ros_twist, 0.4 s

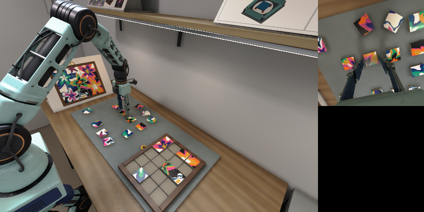R 516 231 49, 0 0 -100, 5 -100 0, 58. Base. Camera 127 -456 598, 59 58 -56, 73 -69 6

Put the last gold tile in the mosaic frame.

twist: {linear: {x: -0.002, y: -0.001, z: -0.028}, angular: {x: 0.00, y: 0.00, z: 0.00}}
gripper: {position: 0.058}
cmd_vel: {linear: {x: 0.000, y: 0.000}, angular: {z: 0.000}}
